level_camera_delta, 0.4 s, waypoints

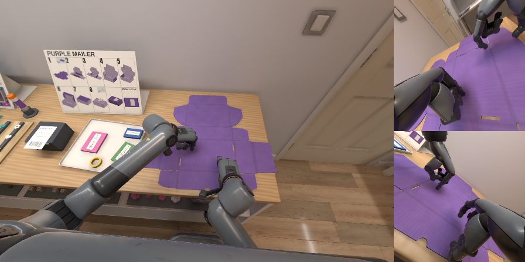R 96 623 246, 1 99 12, 7 -12 99, 38, tips 17 10 115, 27 84 117, 6 44 75, -13 40 67. L -36 641 377, 1 100 0, -90 0 -44, 0, tips 23 -44 81, 24 -58 127, 6 -44 75, -13 -40 67. Base. Camera 1483, 0 81 59, 100 0 0

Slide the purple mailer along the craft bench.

R510495556497495500530t500479507i502520506m500499500r500500501 L509488494508488490500t500500500i499508498m500500500r500500500 B500500500
